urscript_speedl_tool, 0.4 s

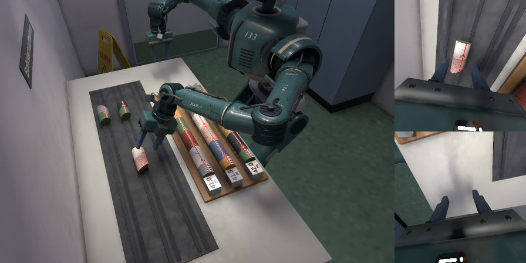R -173 625 1140, -1 100 -1, -92 -1 -40, 56. L -170 653 606, -45 88 -18, 81 48 34, 51. Base. Camera 732, -1 70 72, 100 1 0

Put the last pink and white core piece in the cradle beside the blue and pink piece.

speedl(in_tool([0.000, 0.000, 0.000, 0.00, 0.00, 0.00]), a=5) # right
rq_move(125) # right
speedl(in_tool([-0.001, -0.003, 0.006, 0.00, 0.00, 0.00]), a=5) # left
rq_move(136) # left
set_base([0.000, 0.000, 0.000])
